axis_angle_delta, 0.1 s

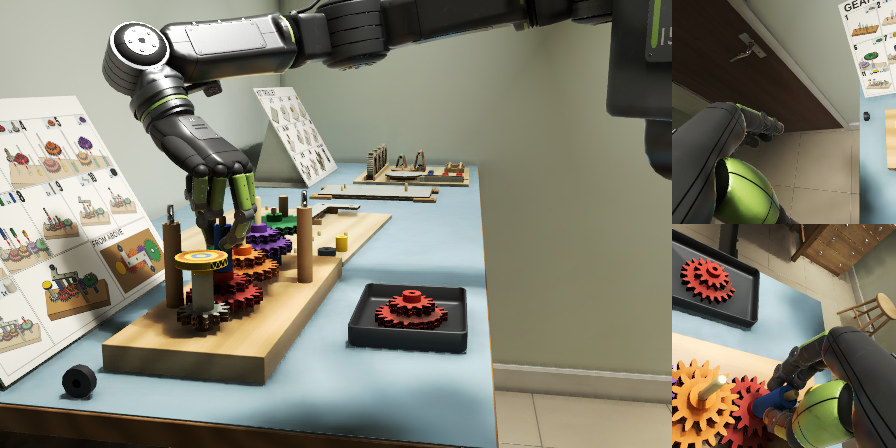R 512 -267 936, 0 1 -100, -59 80 1, 12, tips 16 34 124, 24 61 126, 6 60 125, -10 43 56, -22 41 51. L 424 -45 1273, 0 0 -100, -100 0 0, 96, tips 15 12 123, 21 -106 124, 4 -106 125, -13 -107 122, -28 -104 102. Base. Camera 665 493 1108, -35 -91 -20, -93 36 0

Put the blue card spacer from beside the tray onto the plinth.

right position: 0.1 -0.1 0.0; gripper: 0.0; thumb: 0.1 0.4 -0.1; index: -0.1 -0.3 -0.1; middle: 0.0 -0.3 -0.1; ring: 0.0 -0.1 0.0; little: 0.1 -0.1 0.1
left position: 0.0 0.0 0.0
base: 0.0 0.0 0.0
